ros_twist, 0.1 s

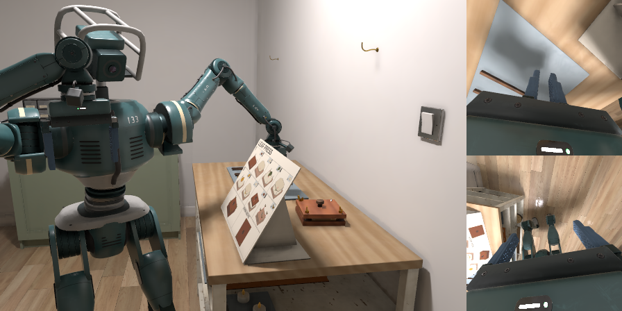R 397 -125 334, 0 0 -100, 0 -100 0, 110. L 37 643 86, 1 0 -100, 0 -100 0, 20. Base. Camera 1178 -250 516, -83 51 -23, 53 85 0

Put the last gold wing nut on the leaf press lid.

right_twist: {linear: {x: 0.000, y: 0.000, z: 0.000}, angular: {x: 0.00, y: 0.00, z: 0.00}}
right_gripper: {position: 0.110}
left_twist: {linear: {x: -0.253, y: 0.015, z: -0.012}, angular: {x: -0.02, y: 0.03, z: 0.59}}
left_gripper: {position: 0.020}
cmd_vel: {linear: {x: 0.000, y: 0.000}, angular: {z: 0.00}}
